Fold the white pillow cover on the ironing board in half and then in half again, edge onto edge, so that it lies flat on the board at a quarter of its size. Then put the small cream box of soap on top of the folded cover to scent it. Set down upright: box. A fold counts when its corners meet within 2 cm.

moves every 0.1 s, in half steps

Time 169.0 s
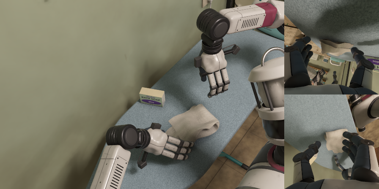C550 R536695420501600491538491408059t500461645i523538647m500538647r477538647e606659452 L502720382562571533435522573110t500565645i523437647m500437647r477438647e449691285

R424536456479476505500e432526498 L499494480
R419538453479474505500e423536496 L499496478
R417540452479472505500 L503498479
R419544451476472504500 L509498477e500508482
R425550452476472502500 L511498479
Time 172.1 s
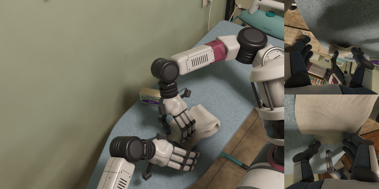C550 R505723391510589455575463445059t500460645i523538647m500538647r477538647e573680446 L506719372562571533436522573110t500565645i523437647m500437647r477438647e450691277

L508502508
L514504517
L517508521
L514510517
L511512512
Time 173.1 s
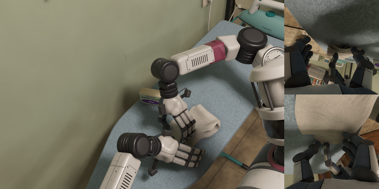C550 R506723391511589455575463445059t500460645i523538647m500538647r477538647e573680446 L510723376562571533436522573110t500565645i523437647m500437647r477438647e449692282

R503502497
R505504497
R507504496
R507504496
R507504494
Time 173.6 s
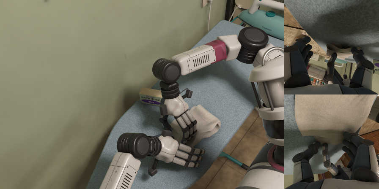C550 R507723390510589455575464444060t500460645i523538647m500538647r477538647e574679447 L510723376562571533436522573110t500565645i523437647m500437647r477438647e449692282

R507502494
R507504494
R507504494
hold
hold
hold
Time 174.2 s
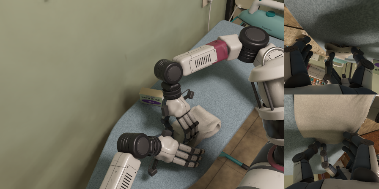C550 R508723389510589455575464444060t500460645i523538647m500538647r477538647e574679447 L510723376562571533436522573110t500565645i523437647m500437647r477438647e449692282

L502496500
Rt500501500 L504492499
L508492500
Rt500502500 L513496501
L513502501
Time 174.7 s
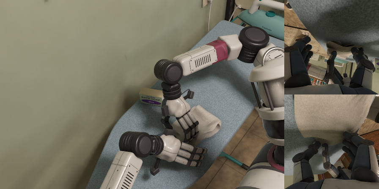C550 R508723389510589455575464445059t500460645i523538647m500538647r477538647e574679447 L512722376562571533435522573110t500565645i523437647m500437647r477438647e449691283

L509508502
L504510501
hold
L500504500
R502500500
R500494500
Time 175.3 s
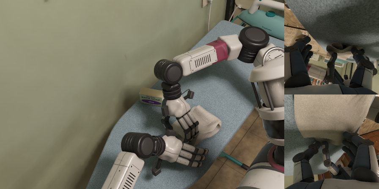C550 R508723389511589455575463445059t500461645i523538647m500538647r477538647e574679447 L513723376562571534435522573110t500565645i523437647m500437647r477438647e449691283

R500484502
R500474508t500500499
R503464520t500499500 L498502500
R509454539e516486506 L495502505
R515450556e525486510 L490502511
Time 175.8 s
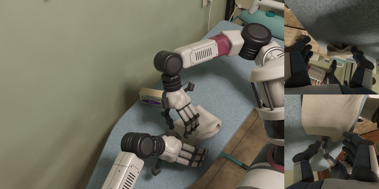C550 R509716392511589455575463445059t500461645i523538647m500538647r477538647e576676448 L512723377562571534435521573109t500564645i523437647m500437647r477438647e449691283

R520454567e532486513 L489502515
R524462566e534486513 L489502515
R523474554e529492512 L489502515t500502500
R519486537 L489504515
R510494518 L489502515t500503500
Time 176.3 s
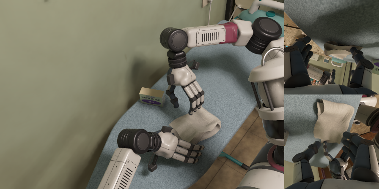C550 R514706408511589455575463445060t500460645i523538647m500538647r477538647e584673451 L510723380562571533436522573108t500563645i523437647m500437647r477438647e449692286

L489502515t500504499
L490504517t500505499
R498502500 L489504515
L489502515
L490504517
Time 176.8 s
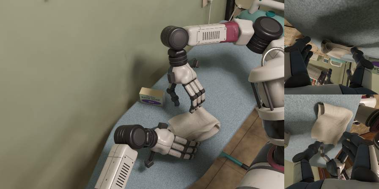C550 R515706409511589455575463445060t500460645i523538647m500538647r477538647e584673451 L507723384562571534436522573110t500564645i523437647m500437647r477438647e450692289

R500500500 L490502517
L491502514t500503499
L494502510
hold
Lt500502499
hold
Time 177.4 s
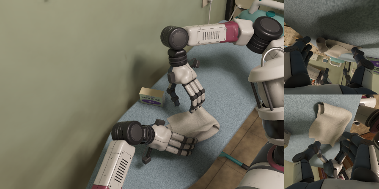C550 R515706409511589455575463445060t500460645i523538647m500538647r477538647e584673451 L505723387562571533436522573111t500566645i523437647m500437647r477438647e450692291

Lt500501499
L503502503e501510506
L506502507e502510508
L508502508
L510502508t500500501
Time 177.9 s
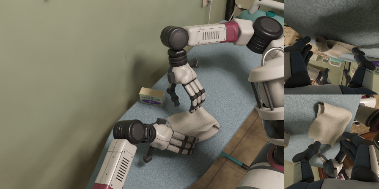C550 R515706409511589455575463445060t500460645i523538647m500538647r477538647e584673451 L506723388562571534435522573112t500567644i523437647m500437647r477438647e450693292

L510502508t500499501
L510502508t500498501
L510502508
L510502508t500498501
L510502508t500497501
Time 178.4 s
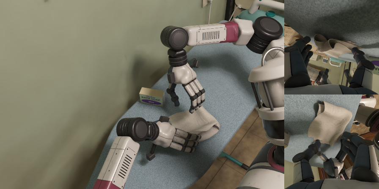C550 R515706409511589455575463445060t500460645i523538647m500538647r477538647e584673451 L509723390562571534435521573111t500566645i523437647m500437647r477438647e450692295

L510502506
hold
L502502501
hold
Lt500498501
hold
L502494500
L500486498t500498500
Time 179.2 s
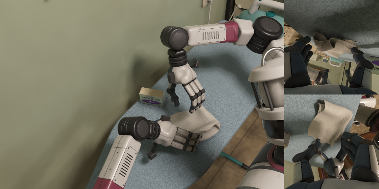C550 R515706409511589455575463445060t500460645i523538647m500538647r477538647e584673451 L510723391562571534435521573110t500565645i523437647m500437647r477438647e451692296

L497480495t500499500
L493482487t500501500
L491488471
L488494458
L488498451
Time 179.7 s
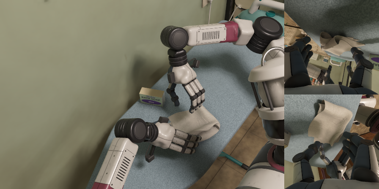C550 R515706409511589455575463445060t500460645i523538647m500538647r477538647e584673451 L508719385562571533435522573110t500565645i523437647m500437647r477438647e450690290

L491504455
L494508466
L497508480
hold
L500502498
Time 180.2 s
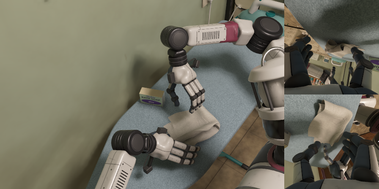C550 R515706409511589455575463445060t500460645i523538647m500538647r477538647e584673451 L506720377562571533435522573110t500565645i523437647m500437647r477438647e449691282

hold
L500500500
hold
L505506505
L509512510
L509512510e501514512
L505510505e500512508
